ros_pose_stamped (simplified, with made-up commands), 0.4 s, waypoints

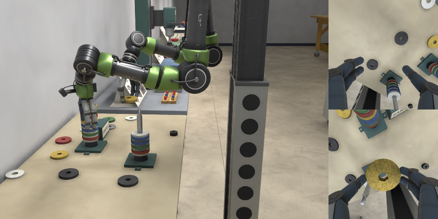R 364 -52 254, 0 -1 -100, -36 -93 1, 69, tips 0 -44 145, 12 42 147, -12 42 146. L 460 235 241, 0 0 -100, 53 -85 0, 84, tips 0 51 146, 12 -50 147, -12 -50 147. Base. Camera 82 1358 631, 9 -95 -29, -100 -9 -1
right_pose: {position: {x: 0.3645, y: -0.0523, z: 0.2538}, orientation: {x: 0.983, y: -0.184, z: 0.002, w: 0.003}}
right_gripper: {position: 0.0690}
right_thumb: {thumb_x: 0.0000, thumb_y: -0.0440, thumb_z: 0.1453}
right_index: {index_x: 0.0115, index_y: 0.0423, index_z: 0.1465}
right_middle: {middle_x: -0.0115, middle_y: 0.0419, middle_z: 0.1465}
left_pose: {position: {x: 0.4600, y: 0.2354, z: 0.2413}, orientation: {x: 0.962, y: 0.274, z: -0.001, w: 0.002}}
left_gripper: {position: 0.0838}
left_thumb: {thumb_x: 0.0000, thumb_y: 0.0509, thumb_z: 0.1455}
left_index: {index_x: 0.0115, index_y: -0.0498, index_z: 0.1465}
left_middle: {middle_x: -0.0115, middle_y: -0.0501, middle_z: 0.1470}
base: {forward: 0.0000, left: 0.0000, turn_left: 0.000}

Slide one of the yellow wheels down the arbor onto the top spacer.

right_pose: {position: {x: 0.3037, y: 0.0451, z: 0.2640}, orientation: {x: 0.997, y: -0.071, z: -0.003, w: 0.001}}
right_gripper: {position: 0.0544}
right_thumb: {thumb_x: 0.0000, thumb_y: -0.0338, thumb_z: 0.1445}
right_index: {index_x: 0.0115, index_y: 0.0342, index_z: 0.1457}
right_middle: {middle_x: -0.0115, middle_y: 0.0328, middle_z: 0.1456}
left_pose: {position: {x: 0.4600, y: 0.2355, z: 0.2413}, orientation: {x: 0.962, y: 0.274, z: -0.001, w: 0.002}}
left_gripper: {position: 0.0840}
left_thumb: {thumb_x: 0.0000, thumb_y: 0.0508, thumb_z: 0.1455}
left_index: {index_x: 0.0115, index_y: -0.0502, index_z: 0.1465}
left_middle: {middle_x: -0.0115, middle_y: -0.0496, middle_z: 0.1469}
base: {forward: -0.0002, left: 0.0000, turn_left: 0.000}
